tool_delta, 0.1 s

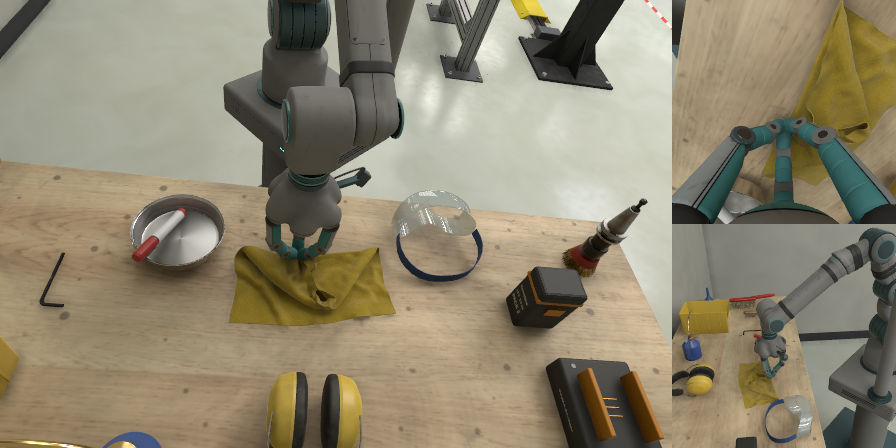R 28 633 441, 0 100 0, 0 0 -100, 0, tips 0 -7 180, 8 4 181, -9 4 180. Camera 654, 12 78 62, 99 -15 0

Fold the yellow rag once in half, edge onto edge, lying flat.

R500499503500500500533t500527482i464480471m532482473
